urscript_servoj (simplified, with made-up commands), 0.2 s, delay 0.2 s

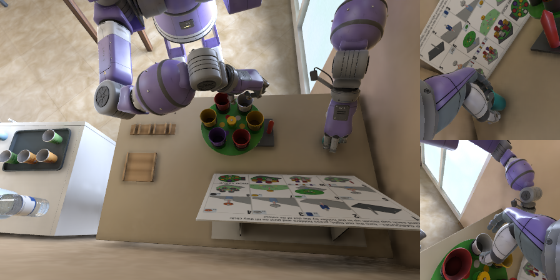R joints 110 12 -62 98 91 -81 -18, 431 120 143, 0 0 -100, -17 99 0, 60, tips 15 9 124, 24 84 126, 6 84 125, -10 40 66. L joints -47 109 71 101 73 -42 3, 583 348 43, 13 23 -96, -87 49 0, 52, tips 15 -13 124, 23 -80 125, 7 -80 126, -10 -40 66. Torso joints 312. Camera 782 16 721, -39 -4 -92, 20 97 -13
right: servoj([1.9196, 0.2107, -1.0824, 1.7091, 1.5854, -1.4133, -0.3149])
right: rq_move(97)
right: set_thumb([0.015, 0.009, 0.124])
right: set_index([0.024, 0.084, 0.126])
right: set_middle([0.006, 0.084, 0.125])
right: set_ring([-0.010, 0.040, 0.066])
left: servoj([-0.8225, 1.8961, 1.2389, 1.7583, 1.2812, -0.7351, 0.0557])
left: rq_move(116)
left: set_thumb([0.015, -0.013, 0.124])
left: set_index([0.023, -0.080, 0.125])
left: set_middle([0.007, -0.080, 0.126])
left: set_ring([-0.010, -0.040, 0.066])
set_torso([0.312])

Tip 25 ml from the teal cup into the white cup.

right: set_thumb([0.015, 0.010, 0.124])
left: servoj([-0.8223, 1.8955, 1.2386, 1.7557, 1.2918, -0.7316, 0.0389])
left: rq_move(150)
left: set_thumb([0.015, -0.019, 0.124])
left: set_index([0.023, -0.074, 0.125])
left: set_middle([0.007, -0.073, 0.125])
